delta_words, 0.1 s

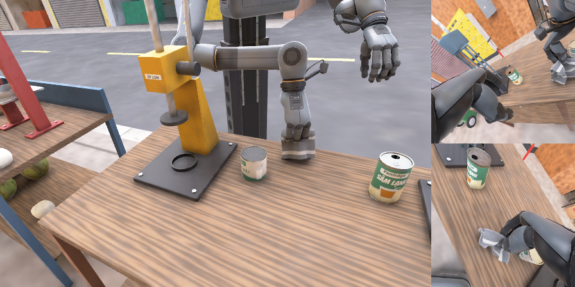R 200 397 616, 1 94 34, -1 34 -94, 0, tips 17 46 123, 25 62 123, 6 57 125, -13 56 121. L 428 269 702, -1 99 -13, 3 13 99, 40, tips 17 -18 124, 26 -75 125, 6 -75 125, -15 -75 121. Camera 502, -6 55 83, 100 10 0

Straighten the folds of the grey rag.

R left 1 down 16 near 21 tipaway 5t505531481i499489496m500486494r500500500 L right 0 close 1t500500500i500500500m500499500r499499500
